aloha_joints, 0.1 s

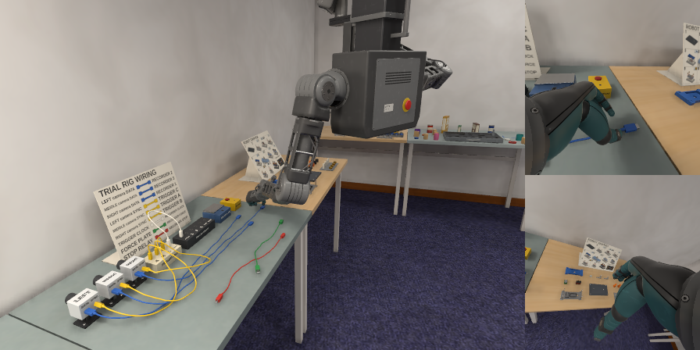R joints 113 89 -75 130 -89 91 -140, 399 -352 622, 0 0 -100, 100 0 0, 96, tips 15 -12 123, 21 106 124, 4 106 125, -13 107 122. L joints 0 17 -26 83 -10 -25 84, 536 136 51, 33 -55 -77, -87 -49 -3, 17, tips 15 -25 124, 15 -70 125, 6 -43 74, -10 -40 66. Torso joints 566. Base. Camera -694 1004 681, 77 -56 -30, -60 -80 -4
[-0.004, 0.289, -0.460, 1.446, -0.182, -0.435, 1.472, 0.18, 0.015, -0.025, 0.124, 0.015, -0.070, 0.125, 0.006, -0.043, 0.074, -0.010, -0.040, 0.066, 1.969, 1.556, -1.305, 2.264, -1.562, 1.586, -2.435, 1.00, 0.015, -0.012, 0.123, 0.021, 0.106, 0.124, 0.004, 0.106, 0.125, -0.013, 0.107, 0.122, 0.566, 0.000, 0.000, 0.000]

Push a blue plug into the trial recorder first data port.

[0.030, 0.247, -0.467, 1.380, -0.201, -0.414, 1.466, 0.18, 0.015, -0.024, 0.124, 0.015, -0.070, 0.126, 0.006, -0.044, 0.074, -0.010, -0.040, 0.066, 1.969, 1.556, -1.305, 2.264, -1.562, 1.586, -2.434, 1.00, 0.015, -0.012, 0.123, 0.021, 0.106, 0.124, 0.004, 0.106, 0.125, -0.013, 0.107, 0.122, 0.565, 0.000, 0.000, 0.000]
